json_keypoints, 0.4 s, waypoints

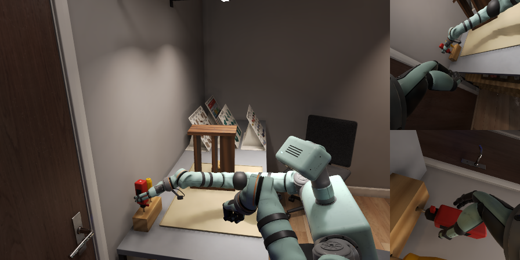R 846 -123 151, 84 -23 -50, 37 91 20, 68, tips 12 -1 105, 18 79 105, 4 80 105. L 415 209 288, 4 -3 -100, -77 64 -5, 0, tips 29 -54 86, 17 -35 53, 5 -33 53. Base. Camera 358 921 821, 21 -93 -31, -98 -21 -4
{"right": {"points": [745.5, -94.7, 211.1, 829.5, -162.3, 142.5, 862.1, -82.7, 160.2], "thumb": [12.4, -0.8, 104.6], "index": [18.1, 79.2, 105.1], "middle": [3.9, 79.9, 105.3]}, "left": {"points": [409.7, 212.9, 408.1, 407.0, 215.6, 287.7, 422.3, 202.8, 288.8], "thumb": [28.7, -54.1, 85.9], "index": [16.9, -35.2, 53.4], "middle": [4.6, -33.5, 53.4]}, "base": [0.0, 0.0, 0.000]}

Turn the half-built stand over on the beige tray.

{"right": {"points": [652.0, -69.6, 285.9, 736.0, -137.3, 217.3, 768.7, -57.5, 235.0], "thumb": [12.6, -0.8, 104.6], "index": [18.1, 79.4, 105.1], "middle": [3.7, 80.9, 105.1]}, "left": {"points": [409.2, 212.9, 408.3, 406.6, 215.7, 288.0, 421.9, 202.8, 289.0], "thumb": [28.7, -54.5, 85.9], "index": [17.4, -35.4, 53.9], "middle": [4.6, -33.5, 53.3]}}
